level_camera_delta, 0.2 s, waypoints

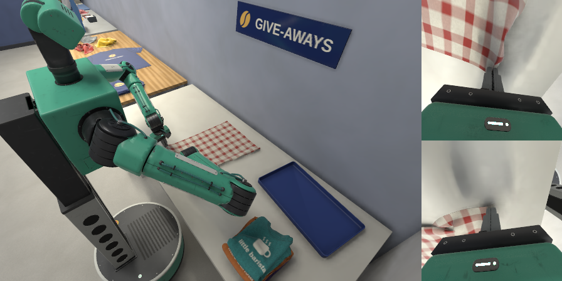R -100 926 660, 0 100 0, -79 0 -62, 0. L -282 921 938, 14 98 10, -77 18 -61, 2. Base. Camera 950, 0 69 73, 100 0 0

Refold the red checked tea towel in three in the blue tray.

R501498500500500500505 L500500500500500500498 B500500500
